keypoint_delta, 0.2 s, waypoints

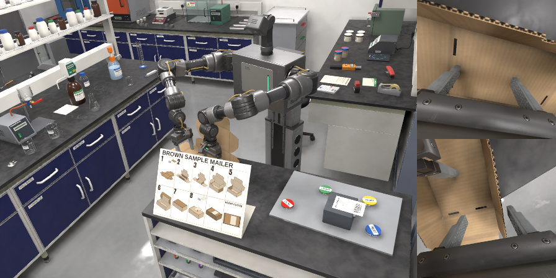R -219 1049 1533, 10 99 -11, -72 0 -69, 78. L -79 1090 1462, 0 100 0, -69 0 72, 99. Base. Camera 1995, -5 54 84, 100 9 0

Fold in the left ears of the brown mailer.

R476509521518495474524494481 L499507499498500504505500498 B500500500
